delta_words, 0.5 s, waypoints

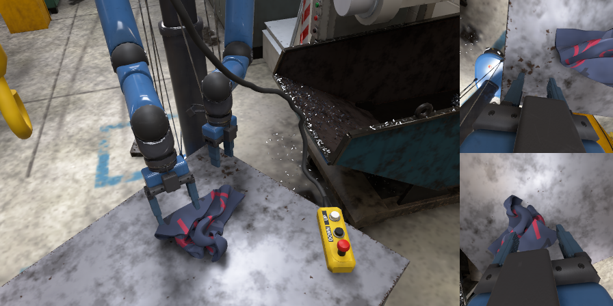R -163 641 523, 13 96 -25, -89 0 -45, 79. L -66 690 753, -2 100 -9, -62 -8 -78, 49. Camera 1623, -4 67 74, 100 6 0

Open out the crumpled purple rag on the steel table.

R down 23 tipaway 0 L down 24 near 1 tipaway 0
